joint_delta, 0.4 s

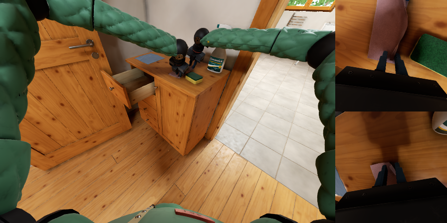R joints 105 34 -105 83 -92 67 -89, 983 -168 884, 38 7 -92, -60 -74 -30, 22. L joints 119 19 -120 102 79 -54 45, 848 -63 883, 54 -10 -84, -60 -75 -30, 22. Torso joints 457. Camera 146 0 1220, 72 1 -70, 2 -100 0

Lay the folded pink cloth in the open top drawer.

R500499500500500501501500 L499500500499500500499500
